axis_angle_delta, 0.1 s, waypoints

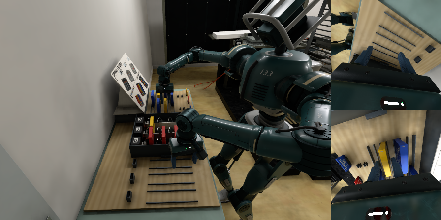R 447 -359 102, 0 0 -100, 98 -21 0, 31. L 497 186 148, 3 -6 -100, 100 4 3, 72. Base. Camera 640 605 678, -16 -82 -55, -97 22 -5

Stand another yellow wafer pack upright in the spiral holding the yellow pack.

right position: 0.0 0.0 -1.1; rotation: 0.31 0.39 -0.87 0.3
left position: 0.0 0.0 0.0; rotation: -0.94 -0.26 -0.23 1.0; gripper: 7.2
base: 0.0 0.0 0.0
